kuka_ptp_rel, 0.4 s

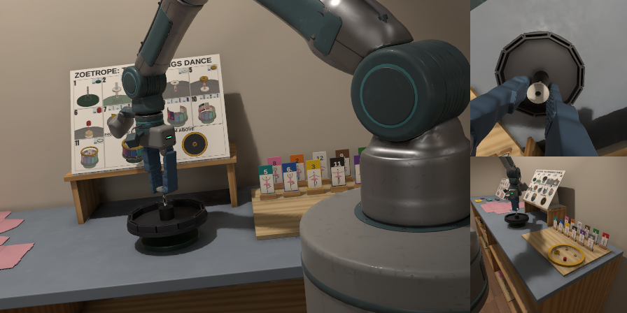R joints -44 49 82 0 47 86, 494 454 872, 2 2 -100, 67 74 3, 31. Torso joints 179. Base. Camera -696 223 1213, 97 4 -23, 1 -99 -11

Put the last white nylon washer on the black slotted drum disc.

PTP_REL {A1 -0.02, A2 1.09, A3 0.26, A4 0.00, A5 -1.35, A6 0.01}
GRIP(25.9)
